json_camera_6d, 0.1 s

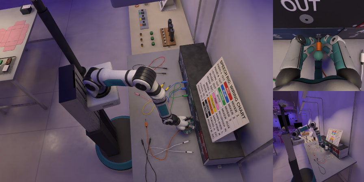R 387 255 1360, 76 32 57, -50 85 18, 29, tips 0 -25 147, 24 -8 147, 13 19 146, 12 -17 93, -21 -7 147. Base. Camera 2225, -13 -53 -84
{"arm": {"position": [0.387, 0.255, 1.360], "rotation": [0.423, 0.421, -0.803, -0.497, 0.848, 0.183], "gripper": 0.029, "thumb": [0.000, -0.025, 0.147], "index": [0.024, -0.008, 0.147], "middle": [0.013, 0.019, 0.146], "ring": [0.012, -0.017, 0.093], "little": [-0.021, -0.007, 0.147]}, "base": [0.000, 0.000, 0.000]}

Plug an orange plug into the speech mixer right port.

{"arm": {"position": [0.374, 0.261, 1.366], "rotation": [0.430, 0.417, -0.801, -0.493, 0.852, 0.179], "gripper": 0.029, "thumb": [0.000, -0.025, 0.147], "index": [0.024, -0.008, 0.148], "middle": [0.013, 0.018, 0.146], "ring": [0.012, -0.017, 0.093], "little": [-0.021, -0.007, 0.147]}, "base": [0.000, 0.000, 0.000]}
